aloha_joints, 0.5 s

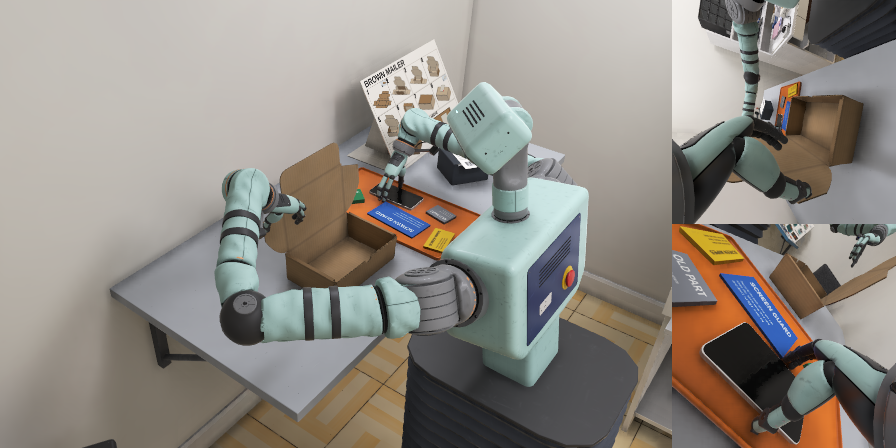R joints 56 55 -29 49 136 -109 -61, 569 -382 15, 6 2 -100, -1 100 2, 78, tips 12 -6 104, 18 85 105, 3 85 105. L joints 75 66 -44 103 137 -78 -49, 514 133 216, 40 -20 -90, 39 92 -3, 57, tips 12 -4 104, 18 -74 105, 4 -74 105. Torso joints 205. Base. Camera -336 1014 1098, 50 -63 -59, -78 -62 0
[1.312, 1.158, -0.777, 1.793, 2.388, -1.370, -0.861, 0.71, 0.012, -0.004, 0.104, 0.018, -0.074, 0.105, 0.004, -0.074, 0.105, 0.983, 0.961, -0.502, 0.863, 2.377, -1.904, -1.056, 0.97, 0.012, -0.006, 0.104, 0.018, 0.085, 0.105, 0.003, 0.085, 0.105, 0.205, 0.000, 0.000, 0.000]

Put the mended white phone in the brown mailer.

[1.313, 1.156, -0.777, 1.792, 2.388, -1.371, -0.861, 0.71, 0.013, -0.004, 0.104, 0.018, -0.074, 0.105, 0.004, -0.074, 0.105, 0.969, 0.975, -0.519, 0.892, 2.415, -1.943, -0.993, 0.97, 0.013, -0.006, 0.104, 0.018, 0.085, 0.105, 0.003, 0.085, 0.105, 0.205, 0.000, 0.000, 0.000]
